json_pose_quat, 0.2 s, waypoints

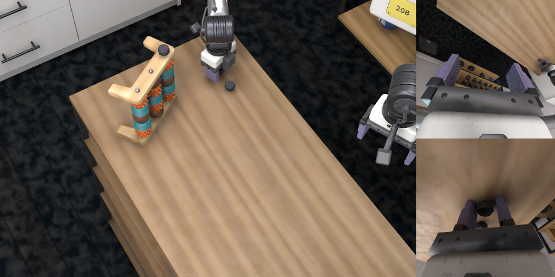R 315 -454 13, 0 0 -100, -100 7 0, 40. L 508 89 385, 0 0 -100, 0 -100 0, 94. Camera 1292 206 1516, -44 -31 -85, -58 81 0
{"right": {"position": [0.315, -0.454, 0.013], "rotation": [0.000, -0.683, 0.730, 0.000], "gripper": 0.040}, "left": {"position": [0.508, 0.089, 0.385], "rotation": [0.000, -1.000, 0.000, 0.000], "gripper": 0.094}}

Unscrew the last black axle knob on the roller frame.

{"right": {"rotation": [0.000, -0.683, 0.730, 0.001]}, "left": {"rotation": [0.000, -1.000, -0.001, 0.000]}}
